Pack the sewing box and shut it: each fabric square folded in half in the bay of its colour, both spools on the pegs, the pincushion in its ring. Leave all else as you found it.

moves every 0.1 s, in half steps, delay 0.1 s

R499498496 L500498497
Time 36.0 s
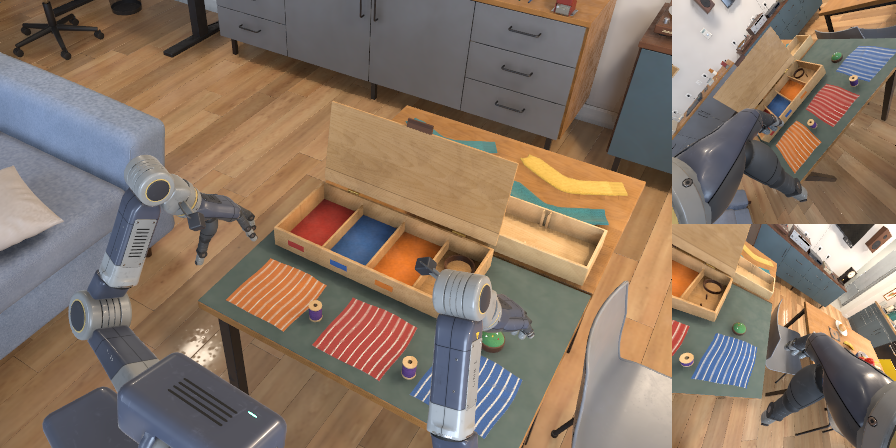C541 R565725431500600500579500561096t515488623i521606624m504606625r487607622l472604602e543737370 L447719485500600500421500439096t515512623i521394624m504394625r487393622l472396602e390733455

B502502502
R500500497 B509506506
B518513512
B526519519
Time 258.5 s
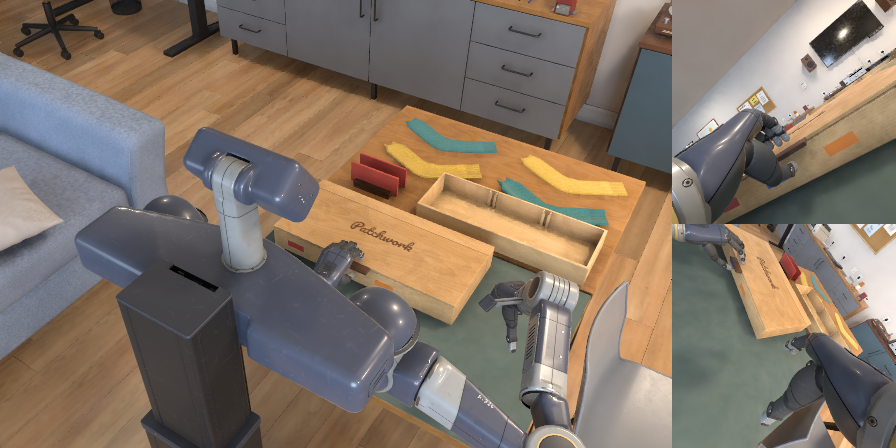C541 R585760470500600500487500599096t515488623i524606624m506606626r490540566l479539559e576719370 L512783535541565564465576445036t515478624i521427625m504427625r487427621l472425609e413758526

L479488475499500503500t500506500i500495500m500494500r500494500l500495500
L480480484499502506500t500511500i500490500m500490500r500490500l500489500
L476472489497506509500t500505500i500495500m500495500r500495500l500494500
L469462489494508513500t500512500i500488500m500489500r500489500l500491498e476464522
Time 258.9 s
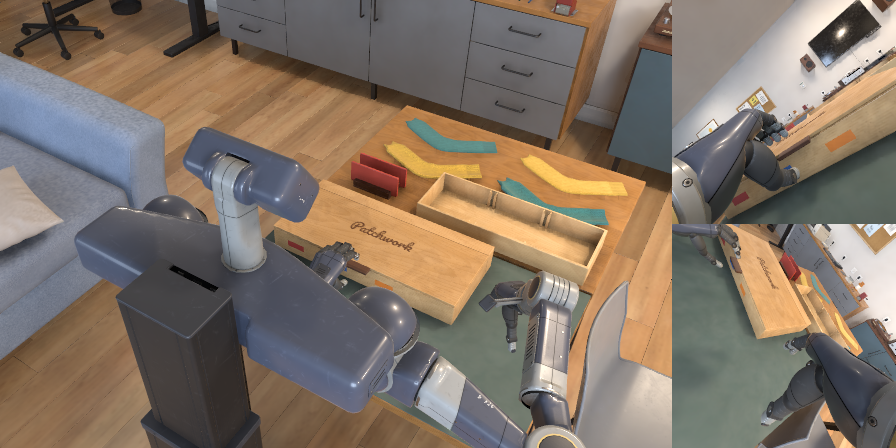C541 R585760470500600500487500599096t515488623i524606624m506606626r490540566l479539559e576719370 L508781531541565564464576445052t515486624i521420625m504419625r487419621l473418609e412758526

L466458491492508517500t500505500i500496500m500496500r500495500l500498499
L467458493492510517500t501511500i500489500m500489500r500489500l500493498
L469460496492512517500t501505500i500496500m500495500r500495500l500497499
L468460502493512519500t500511500i500492500m500489500r500490500l500492496
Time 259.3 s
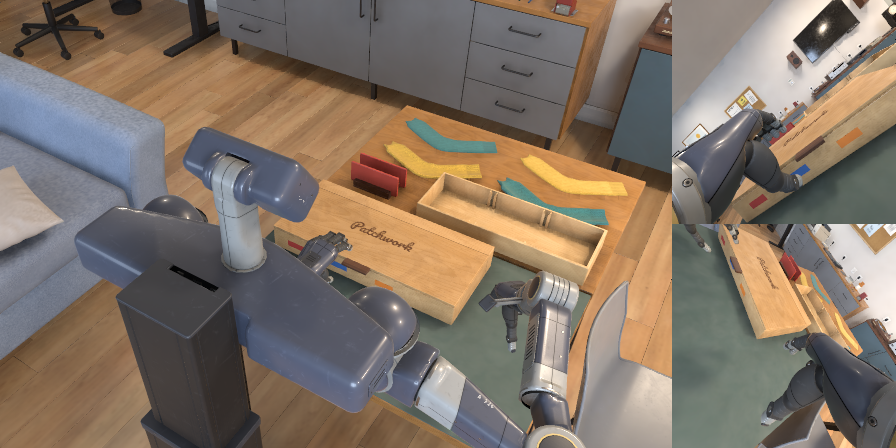C541 R585760470500600500487500599096t515488623i524606624m506606626r490540566l479539559e576719370 L501772528536574557451567444074t515498624i521408626m504409625r487408622l472408608e405749531

L466462503491514520500t500505500i500495500m500495500r500495500l500494497
L466464503490516518500t500507499i500494500m500492500r500492500l500493497
L466466505490516518500t500505499i500494499m500494500r500494500
L465468508490516518500l500497498e442402499
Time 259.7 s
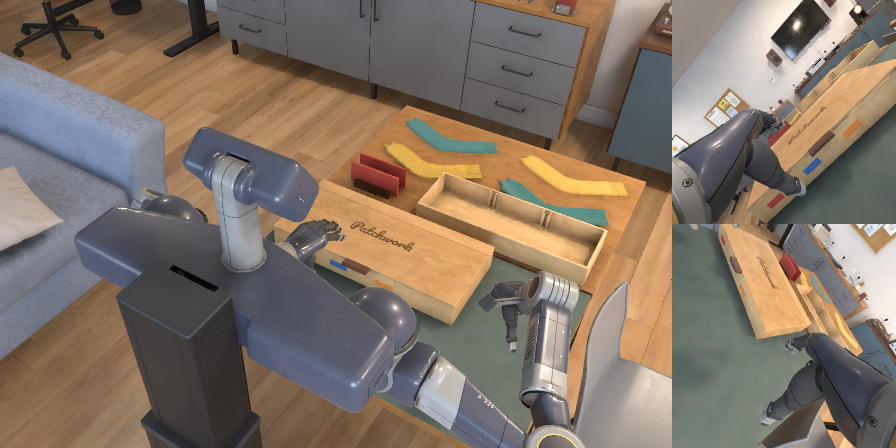C541 R585760470500600500487500599096t515488623i524606624m506606626r490540566l479539559e576719370 L494765529531582548436556446093t515507624i521399626m504399626r487398622l472399604e395736533

L468472509490516518500i500497499l500498499
L473476510491514515500
L479482509493512512500
L485488507495508508500
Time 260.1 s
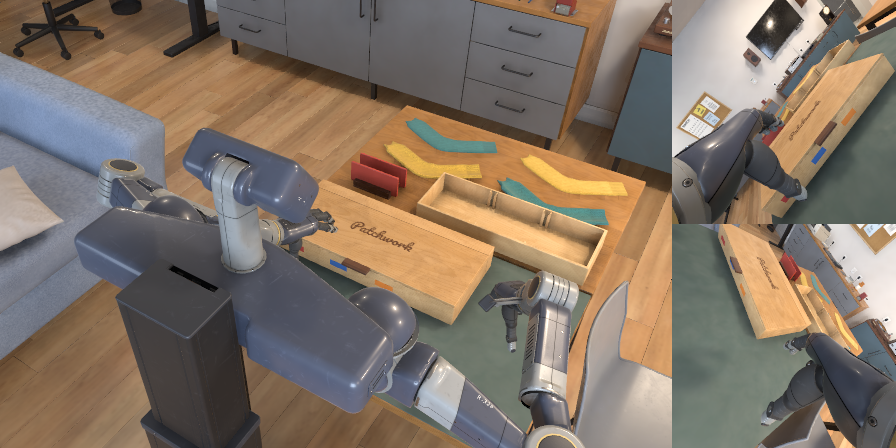C541 R585760470500600500487500599096t515488623i524606624m506606626r490540566l479539559e576719370 L487759530524589539424543451096t515512623i521394624m504394626r487394622l472396602e383715532

L491492504496506505500
hold
hold
hold
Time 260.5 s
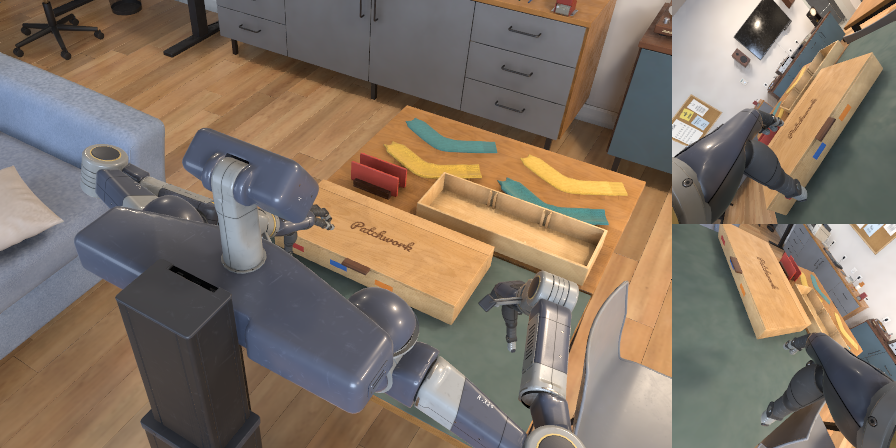C541 R585760470500600500487500599096t515488623i524606624m506606626r490540566l479539559e576719370 L485757531522591535419538454096t515512623i521394624m504394626r487394622l472396602e379706529

L497500499
hold
hold
hold
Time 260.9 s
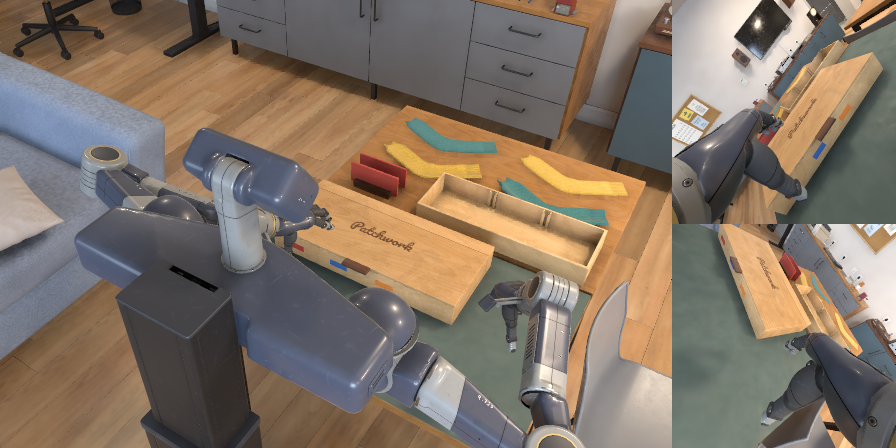C541 R585760470500600500487500599096t515488623i524606624m506606626r490540566l479539559e576719370 L485757531522591535420538454096t515512623i521394624m504394626r487394622l472396602e379706528

hold
hold
hold
hold
